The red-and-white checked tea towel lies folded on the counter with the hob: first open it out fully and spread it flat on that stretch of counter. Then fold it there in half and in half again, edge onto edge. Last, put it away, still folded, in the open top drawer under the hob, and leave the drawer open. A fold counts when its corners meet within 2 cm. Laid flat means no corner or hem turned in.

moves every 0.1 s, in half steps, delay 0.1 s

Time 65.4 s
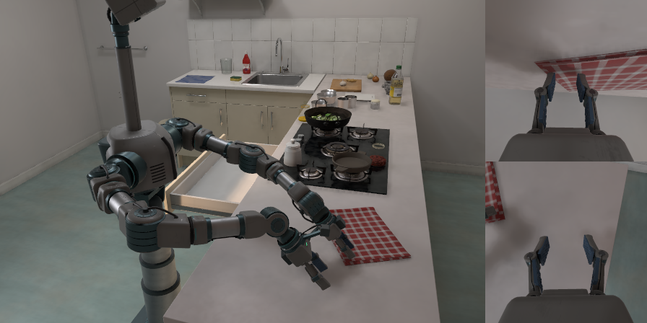C524 R552685469562579495492500400060e439635458 L586714530560579490516500599038e505655598

L495512504
hold
hold
L495506506
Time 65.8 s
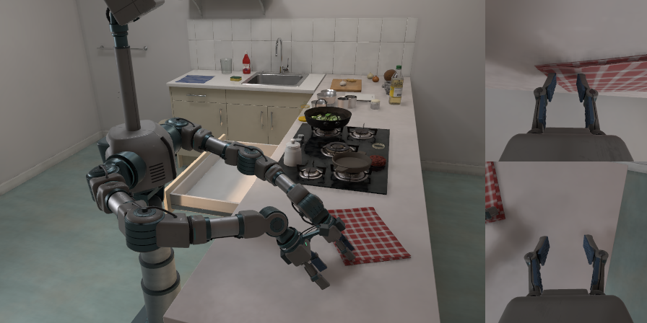C524 R552685469562579495492500400060e439635458 L586714529561578490516500599038e504655597

L495504506501500502490
L495502506
L495502506500500500490
L496504508500500500490
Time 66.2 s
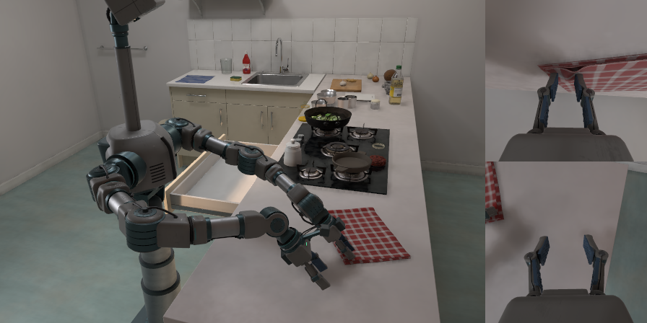C524 R552685469562579495492500400060e439635458 L586714529561578490516500599028e505655598

L498504507501500502490
L495504506501500502490
L495504506501500502491
L496504508500500500494
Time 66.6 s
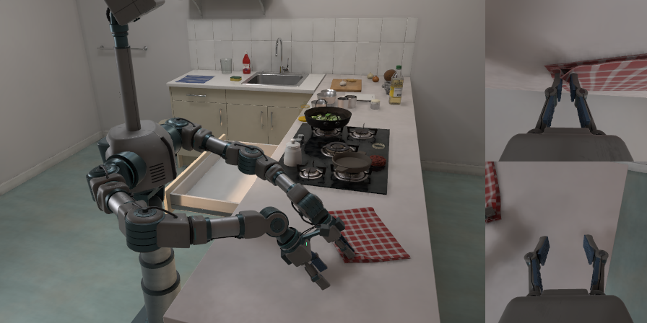C524 R552685469562579495492500400060e439635458 L586714529561579490517500599008e505655598

L498504507500500500495
hold
L495504506
hold
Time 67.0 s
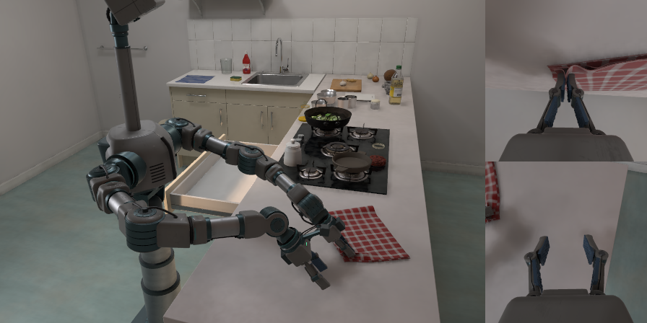C524 R552685469562579495492500400060e439635458 L586714529561578490517500599003e505655598

hold
L500474520
L505446534501498502500
L515436551499492498500
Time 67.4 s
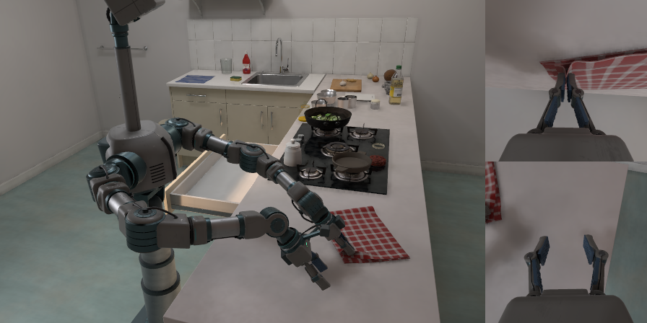C524 R552685469562579495492500400060e439635458 L587709532561578490516500599003e508652603

L518448561498486497500
L521462572499482496500
L522478573500480497500
L523496575500482497500
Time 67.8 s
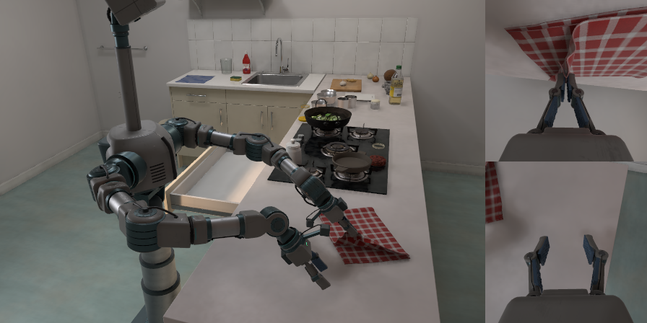C524 R552685469562579495492500400060e439635458 L593701548564577498502500600003e513647614

L523512575501482494500
L522522573501484494500
L520524567499486496537
L512512543500490497500
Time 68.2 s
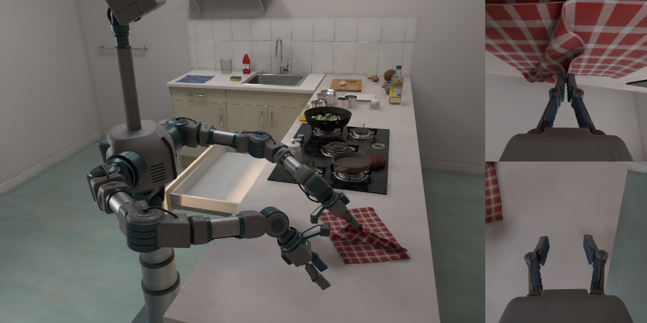C524 R552685469562579495492500400060e439635458 L598706561567574505492500600003e515649622

hold
L497494502
L497494502
L497494502
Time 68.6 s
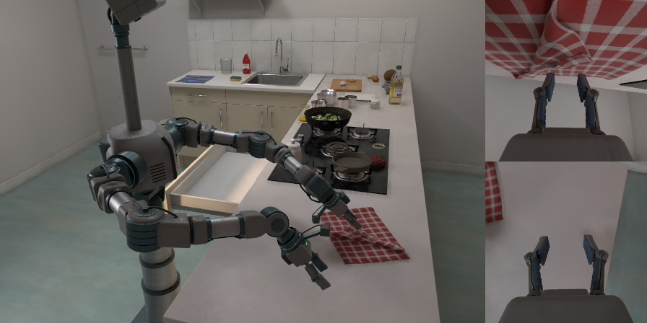C524 R552685469562579495492500400060e439635458 L598706562567574507490500600040e515649623

L496488501
L489464481
L479442458498502501504
L467454438500510503500
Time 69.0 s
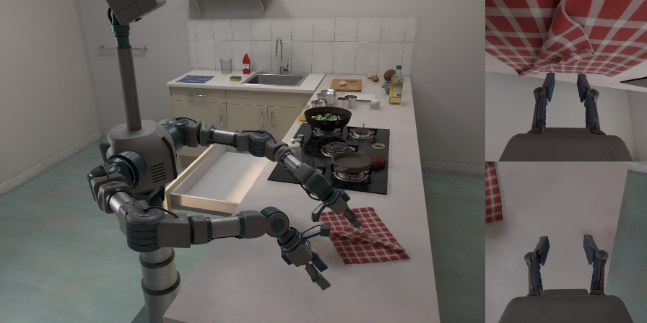C524 R552685469562579495492500400060e439635458 L596699558567574506491500600040e515646620

L460480425501518504507
L458500419500522507500
L458508416500524507503
L457512418499524506500
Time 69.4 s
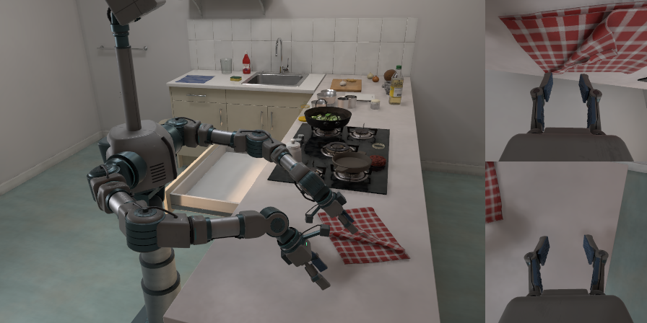C524 R552685469562579495492500400060e439635458 L588699540563577497506499600050e512645611

L457510425499522506500
L472504456500514503500
L489500488
hold
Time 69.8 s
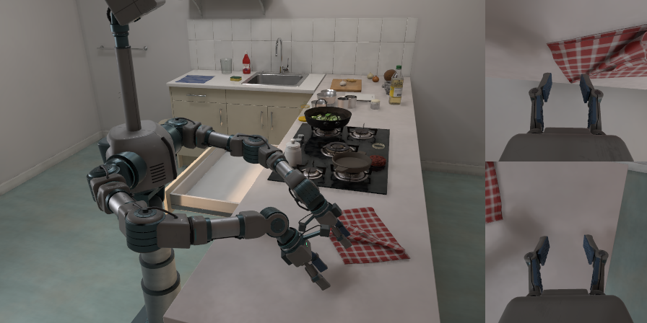C524 R552685469562579495492500400060e439635458 L582700529561579490516499599050e509646604

hold
hold
hold
L507530502500500500491
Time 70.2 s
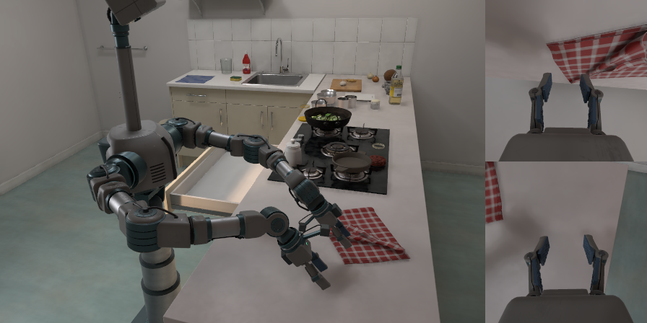C524 R552685469562579495492500400060e439635458 L582701529561579490516500599050e509646605

L515562504500500500490
L511560505
L504536505
L499524506
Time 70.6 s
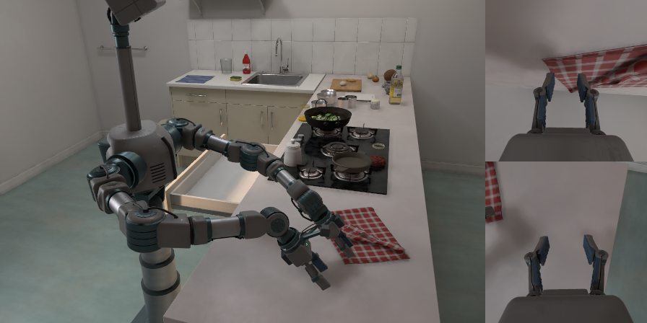C524 R552685469562579495492500400060e439635458 L585712529560579490516500599040e506653599

L496520505
L495510504
L495506506
hold
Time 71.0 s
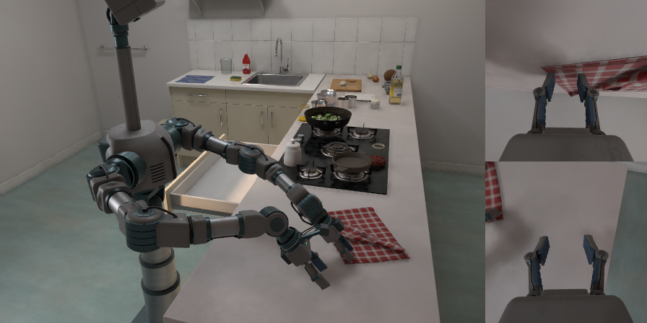C524 R552685469562579495492500400060e439635458 L585714529561579490516500599040e505654599

hold
L495504506501500502490
L494502505501500502490
L495502506501500502490
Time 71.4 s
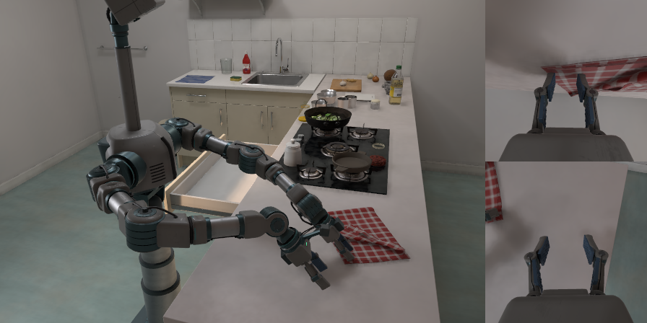C524 R552685469562579495492500400060e439635458 L585714529561579489517501599030e506654599

L498502507502500499490
L498502507502500499490
L495502506501500502490
L496502508501500502490
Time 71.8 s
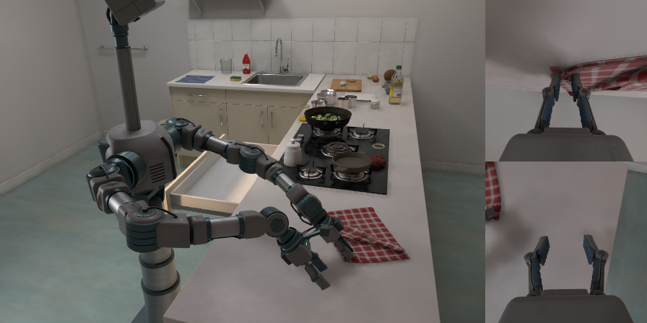C524 R552685469562579495492500400060e439635458 L585714529561579489517500599013e506654599

L498502507501498502494
L496502505500498500495
L495500504500500500500
hold
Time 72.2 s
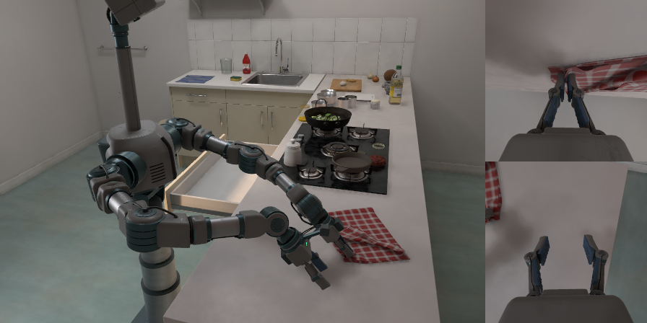C524 R552685469562579495492500400060e439635458 L585714529561579490516500599004e506654599

hold
L489476515500494500500
R501498504 L483452527500490500490
R509498516 L484440539500488500500e522476541
R517500527500500500497 L485442541498488501500
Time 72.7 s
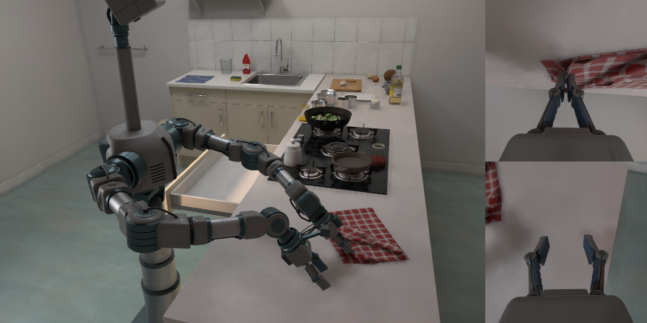C524 R552685469562579495492500400060e440635459 L583708533562578493512500599003e510650607

R523502531 L490446540490486503500
R525502531499498498500 L490448537481482504500
R530502535499498496500 L490448537475480506500
R532504541499498496497 L490446540472478506500
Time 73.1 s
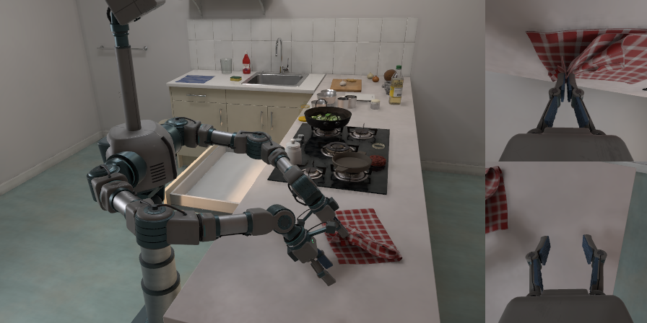C524 R559686477563578496493500400057e446636463 L581696541561579491498512599003e514645619

R535506544499496496500 L490442544471476504500
R540506548499496496500 L490440547471476504500
R540506550499498496500 L488440548471478504500
R536508553499498496496 L488442551472478506500
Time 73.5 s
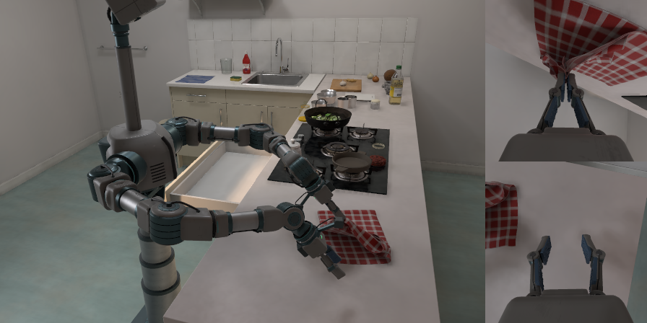C524 R567688485564577497495500400054e454638471 L580686549561578485483530594003e517642634

R534508552499496496500 L489444553472476506500
R529508553 L490446550471476504500
R524508552500498497500 L490452550472476503500
R518510551 L488456548474474505500
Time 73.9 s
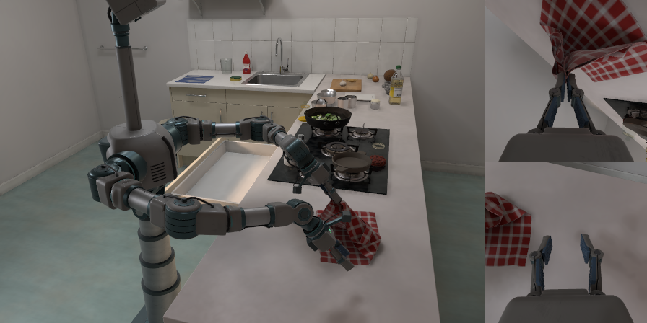C524 R575691496566575499498500400050e461640479 L578675559561576479467548581003e516641648

R513510548499500498500 L490462547476474505500
R510510547 L489464545476474505500
R506510548 L489468545476474505500
R504510552 L489470545476474505500
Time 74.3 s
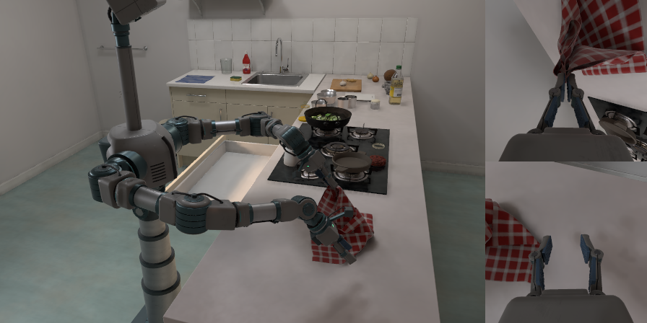C524 R578694506566575499498500400050e465641486 L576668570563575477451560563003e515640658

R502512550 L487472547475474503500
R501512549 L487472547475472503500
R500512550 L489474545476474505500
R497512550 L489474545476474505500
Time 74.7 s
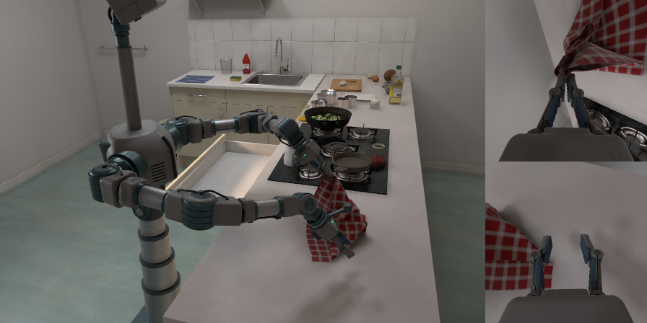C524 R580698519566575499498500400050e469643492 L574662581565572476437569537003e512641667

R498512548 L489474545476474505500
R499510546 L489474543478476504500
R497506527 L492482526487484502500
hold
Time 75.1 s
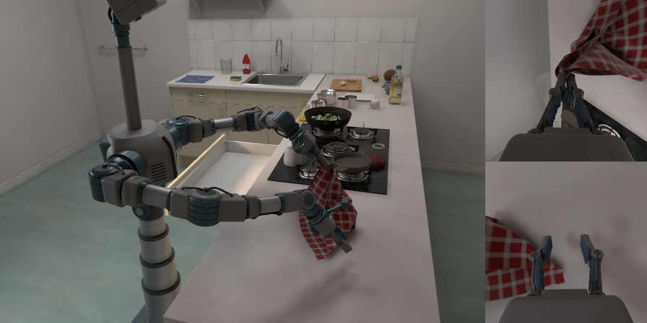C524 R580700528566575498498500400050e471644497 L573658590567571476431571516003e509641674

hold
hold
hold
hold
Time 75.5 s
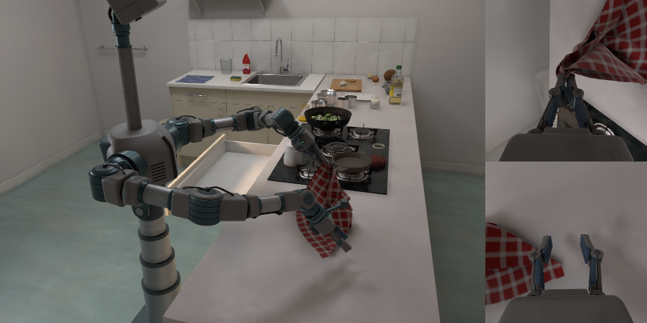C524 R580701528566575498498500400050e471644497 L573658590567571477431570516003e509641674

R494494499 L496496498
R494494499 L496496495
hold
hold
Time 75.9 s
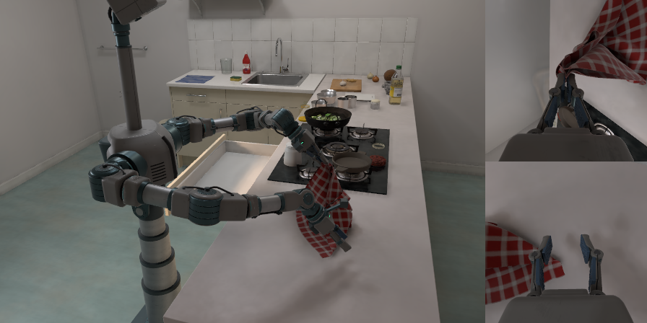C524 R580700528566575499498500400050e471644497 L573657589567571477431570516003e510641674

hold
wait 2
R487488479500502500500 L497506480509510498500
R480482460 L499518461520522497500
R479480451502504499500 L497522452526528495500
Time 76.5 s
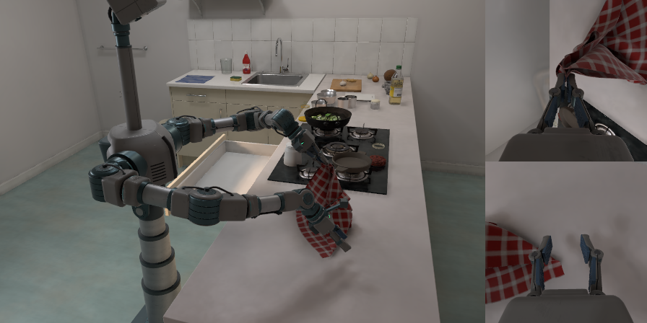C524 R579699525566575498497500400050e469643493 L573659587566571477432570522003e511641670

R479482451 L497522452525528494500
R478480454500504500500 L497522452525528494500
R480478455 L498522454524528495500
R478480457500502500500 L498522457524526495500
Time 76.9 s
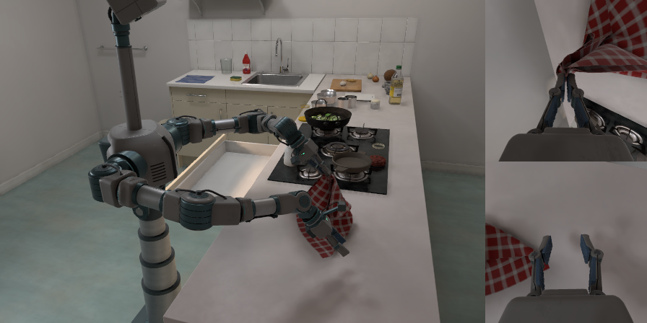C524 R575696515567574496494500400050e465640484 L573665577564573477442565549003e514641662

R475482456500504500500 L495524456525526497500
R474484457 L492526456526528495500
R472484459500504500500 L491528457525528494500
R470484460500504500500 L486528458524528495500
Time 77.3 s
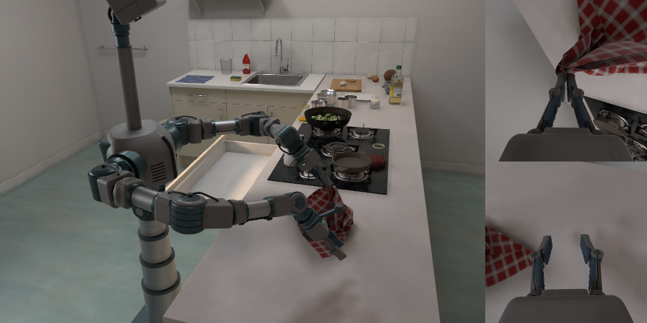C524 R570692505567574494492500400050e459638477 L572672566562576478459554573003e516641654

R468486464500504500500 L486530461524526495500
R465488466500504500500 L484530462524528495500
R464490467500504500500 L482532461525528494500
R463490470500504500500e477490475 L480532463524528495500
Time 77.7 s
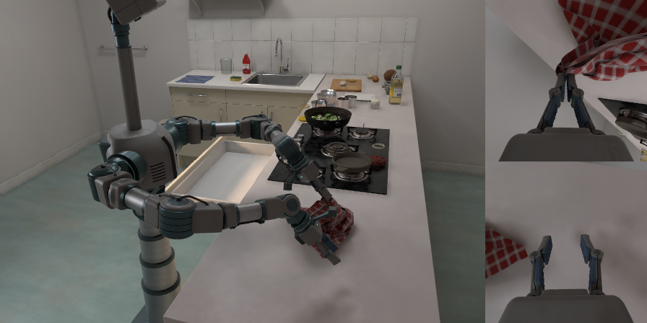C524 R563690497567574492489500401050e453636469 L569679558560577480478540589003e517642646

R461490471501504502500 L478534464522528493500
R460492472501506502500 L477534465522528493500
R458492474 L475536466525528494500
R458494476500504500500 L474534467524528495500
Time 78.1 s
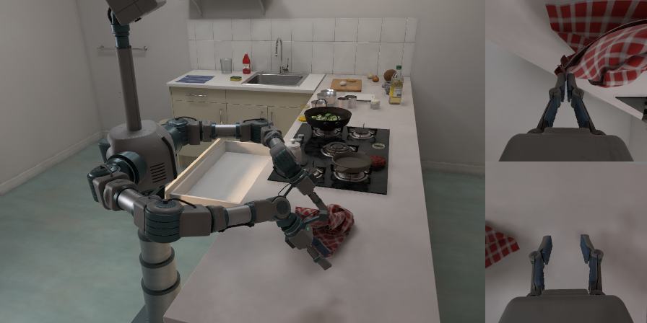C524 R556689492566574491485501401050e446634463 L565687551560578481496527596003e517643639

R458494476498506501500 L473534470522528493500
R457494479498506501500 L473534473522528493500
R460494482500504500500 L472532476524528495500
R458494484 L469530475519524496500
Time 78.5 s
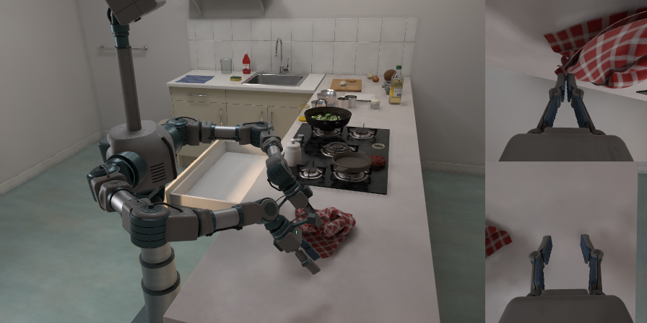C524 R546688486566574488481500402050e438633458 L559696543559579482521506598002e517644632

R455494483500502500500 L468532476512520496500
R451494484 L462536476506516498500
R448496486 L458538476503514500500
R445496489 L455536479500512500500
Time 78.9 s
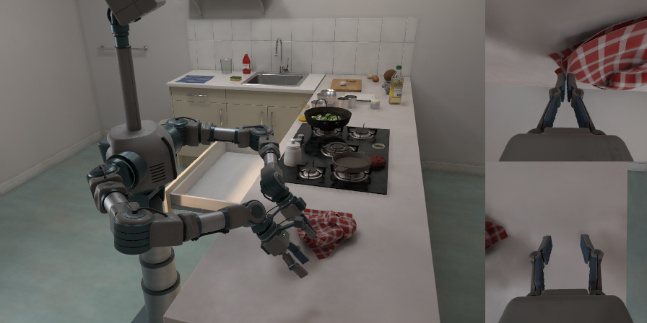C524 R537687482566574487481500402050e429634452 L553703538558579480532500595002e516647628

R443498490 L453534483500512500500
R444498491 L449534485498514501500
R448498494 L453532487498512501500
R468496496 L471524494500508500500
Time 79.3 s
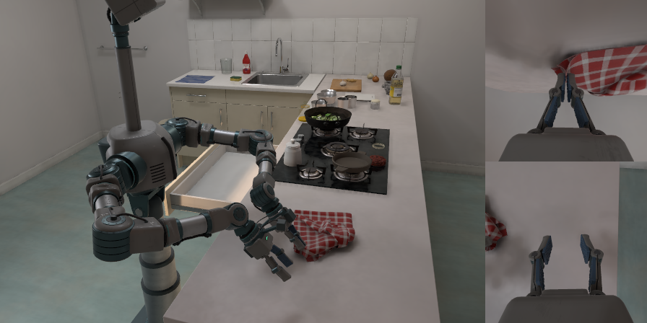C524 R523687479566574487481500402050e418634448 L541712534556579474541500591002e515651626

L489514498500502500512
L500506503
R501498504
hold
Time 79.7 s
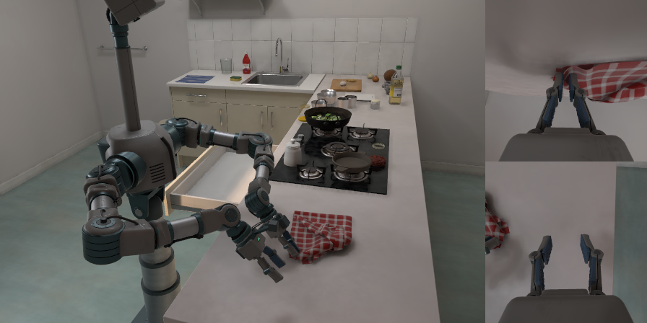C524 R522687479566574487481500402050e417634448 L540714533556579474542500591014e515653626

L500498503500500500514
hold
hold
hold
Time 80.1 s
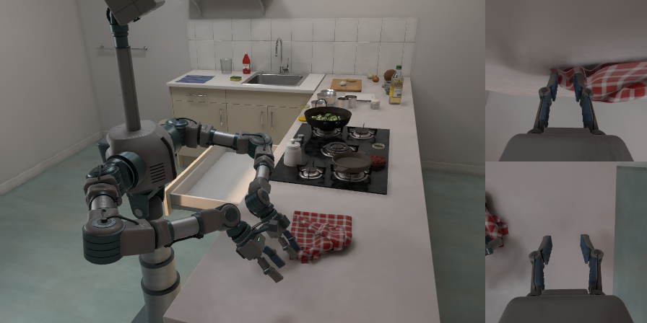C524 R522687479566574487481500402050e417634448 L540714533556579474542500591028e515653626

L498498504500500500512
hold
L500498503
hold
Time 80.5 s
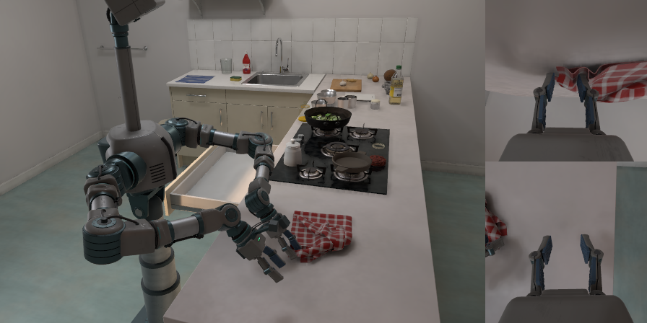C524 R522687479566574487481500402050e417634448 L540714533556579474542500591040e515653626

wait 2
L500496503
hold
L498492504500500500503
L492470503
L488446504500500500505
L486434505
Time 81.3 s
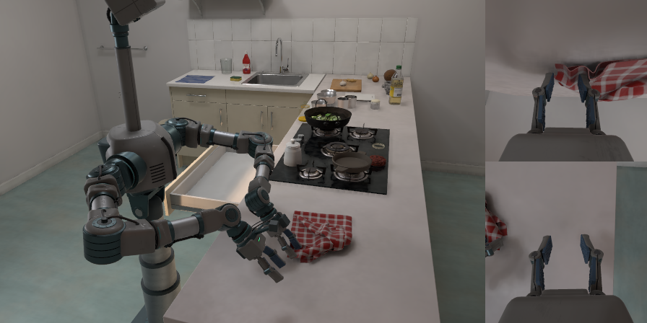C524 R522688479566574487481500402050e417634448 L539708534556579474542500591045e515649626

L484438505
L490460503
hold
hold
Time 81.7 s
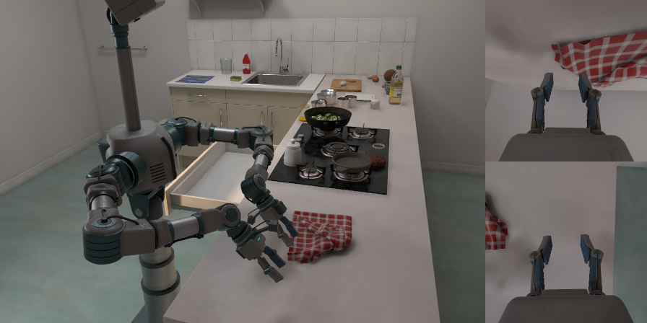C524 R522687479566574487481500402050e417634448 L537700534556579474542499591045e516645627

hold
hold
hold
R499496506 L499498506
R502498506
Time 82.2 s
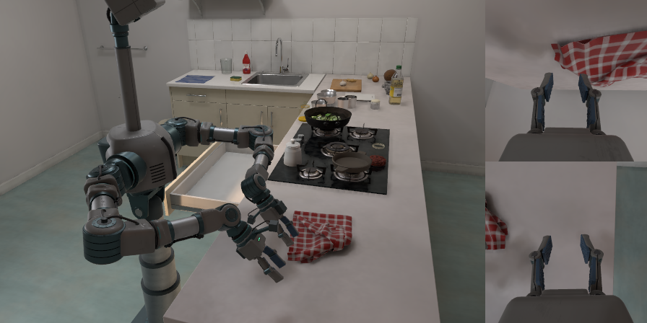C524 R522687480566574487481500402050e417634448 L537700534556579474542499591045e516645627

L499498506
hold
hold
hold
L505526524498500501492
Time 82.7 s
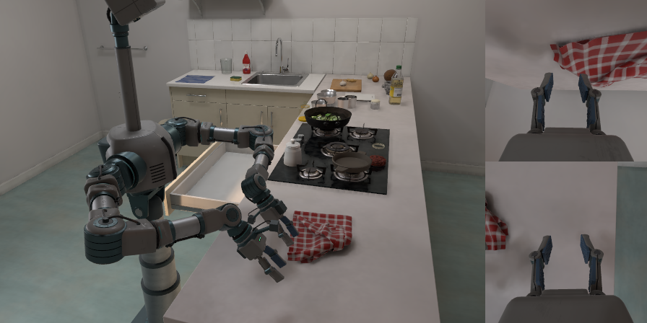C524 R523688480566574487481500402050e418634448 L537701534556579474542499591045e516645627

L514556542498500501491
L512556541
L505538524
L500526510
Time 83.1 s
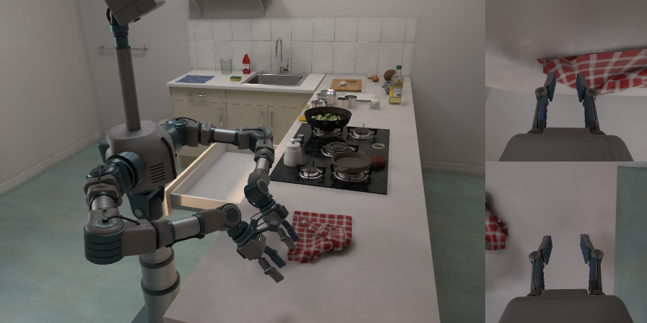C524 R523688480566574487481500402050e418634448 L540711541555579474542500591036e516651633

L499524506
L500514503
hold
L498504501500500500500
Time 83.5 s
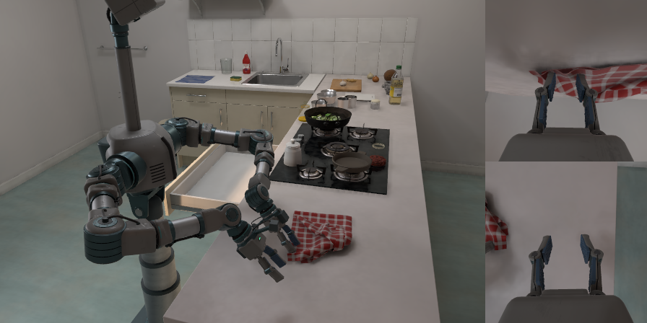C524 R522687480566574487481500402050e418634448 L540714541556579474542500591036e516652633

hold
hold
L498502501
L500500503500500500490
L497498502500500500490
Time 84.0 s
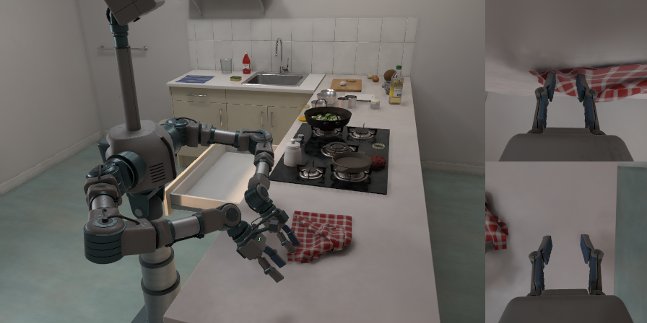C524 R523688480566574487481500402050e418634448 L540714541556578474542500591036e516652633

L497498502500500500490
L498500501498500501490
L500500503498502501490
L498500504501500502491
